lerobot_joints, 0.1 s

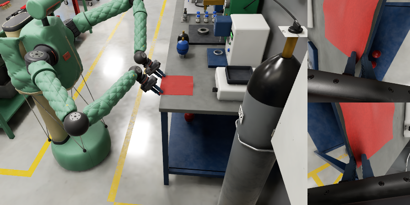R joints 77 50 -85 121 36 -76 -14, 793 -173 865, 71 0 -70, 70 0 71, 15. L joints 111 24 -125 116 46 -65 19, 793 11 865, 71 0 -70, -70 0 -71, 14. Torso joints 557. Camera 953 -1377 1813, -13 75 -65, 99 13 -5
{"right_j1.pos": 76.7, "right_j2.pos": 49.8, "right_j3.pos": -84.9, "right_j4.pos": 121.0, "right_j5.pos": 35.8, "right_j6.pos": -76.4, "right_j7.pos": -13.8, "right_grip.pos": 13, "left_j1.pos": 110.8, "left_j2.pos": 24.3, "left_j3.pos": -124.6, "left_j4.pos": 115.7, "left_j5.pos": 45.6, "left_j6.pos": -64.8, "left_j7.pos": 19.3, "left_grip.pos": 13, "t1.pos": 557.3}

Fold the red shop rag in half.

{"right_j1.pos": 76.7, "right_j2.pos": 49.8, "right_j3.pos": -84.9, "right_j4.pos": 121.2, "right_j5.pos": 36.3, "right_j6.pos": -76.7, "right_j7.pos": -13.9, "right_grip.pos": 12, "left_j1.pos": 110.8, "left_j2.pos": 24.4, "left_j3.pos": -124.6, "left_j4.pos": 115.7, "left_j5.pos": 46.1, "left_j6.pos": -64.7, "left_j7.pos": 18.9, "left_grip.pos": 13, "t1.pos": 557.1}
